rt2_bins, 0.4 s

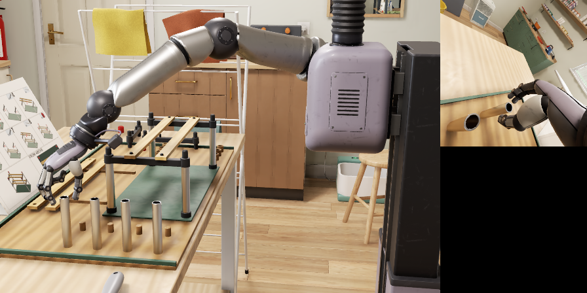R 610 166 120, 0 0 -100, 82 57 0, 34, tips 13 16 105, 20 62 106, 6 62 105, -8 34 56. Base. Camera 114 1261 556, 15 -95 -27, -99 -15 0

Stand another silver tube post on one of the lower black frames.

0 128 128 124 128 128 128 149 128 128 128 128 128 128 128 128 128 128 128 128 128 128 128
